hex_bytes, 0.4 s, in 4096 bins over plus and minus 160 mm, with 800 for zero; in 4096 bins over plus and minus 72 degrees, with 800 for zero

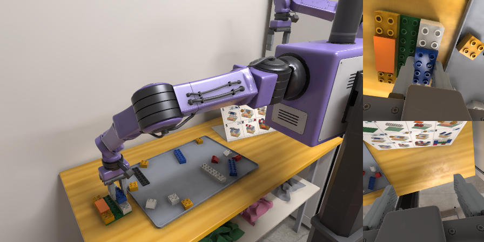R 471 165 1189, 0 100 0, 88 0 47, 94. L -237 588 642, 0 100 0, 79 0 62, 31. Base. Camera 640, -1 43 90, 100 2 0

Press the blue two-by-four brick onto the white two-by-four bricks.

8008008008008008000007FB7FA8B2800800800C74800800800
